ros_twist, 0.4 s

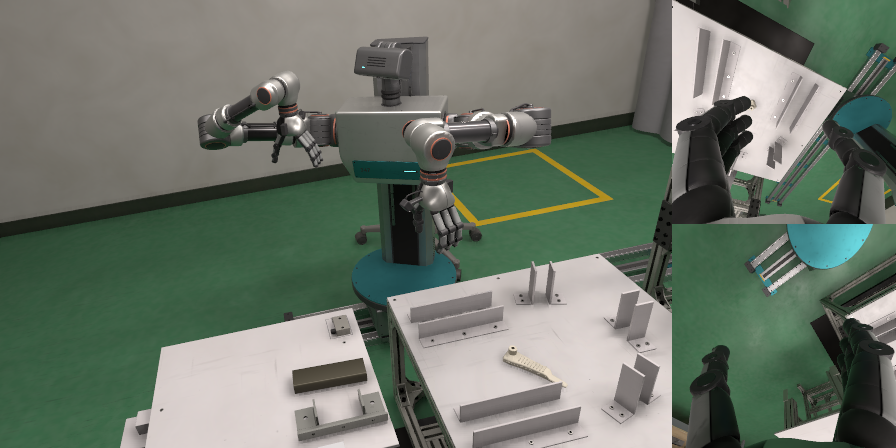R 321 -255 894, 0 0 -100, 0 100 0, 126, tips 0 -75 145, 23 74 147, 0 74 147, -23 74 147. L 650 229 850, 0 0 -100, -66 -75 0, 84, tips 0 56 146, 23 -45 147, 0 -45 147, -23 -45 147. Base. Camera 1679 388 1496, -81 -32 -50, -31 95 -11

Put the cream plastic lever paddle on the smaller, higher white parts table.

right_twist: {linear: {x: 0.000, y: 0.000, z: 0.000}, angular: {x: 0.00, y: 0.00, z: 0.00}}
right_gripper: {position: 0.126}
right_thumb: {thumb_x: 0.000, thumb_y: 0.000, thumb_z: 0.000}
right_index: {index_x: 0.000, index_y: 0.000, index_z: 0.000}
right_middle: {middle_x: 0.000, middle_y: 0.000, middle_z: 0.000}
right_ring: {ring_x: 0.000, ring_y: 0.000, ring_z: 0.000}
left_twist: {linear: {x: -0.003, y: 0.167, z: -0.160}, angular: {x: 0.00, y: 0.00, z: -0.91}}
left_gripper: {position: 0.062}
left_thumb: {thumb_x: 0.000, thumb_y: -0.026, thumb_z: -0.001}
left_index: {index_x: 0.000, index_y: 0.009, index_z: 0.000}
left_middle: {middle_x: 0.000, middle_y: 0.009, middle_z: 0.000}
left_ring: {ring_x: 0.000, ring_y: 0.009, ring_z: 0.000}
cmd_vel: {linear: {x: 0.000, y: 0.000}, angular: {z: 0.000}}
